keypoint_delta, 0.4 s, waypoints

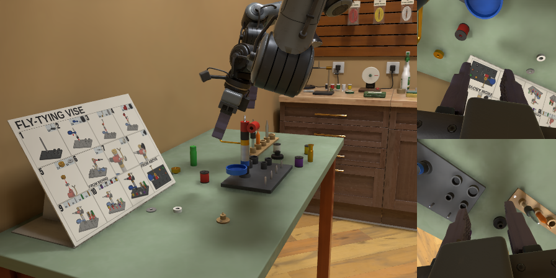R 119 217 1334, -13 99 -5, -33 0 94, 48. L 23 250 1086, -35 93 12, -15 7 -99, 42. Base. Camera 424, -1 24 97, 100 3 0

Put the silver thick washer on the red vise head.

R499500499 L353553426582514476537517474 B500500500
